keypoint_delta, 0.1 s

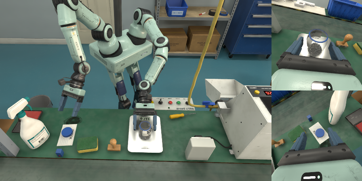R -334 663 548, -30 67 -68, -91 0 41, 73. L 43 727 495, -3 35 -94, -100 0 3, 88. Camera 796, 0 69 72, 100 0 0

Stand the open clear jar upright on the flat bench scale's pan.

R500500500 L501459549501519507501519507
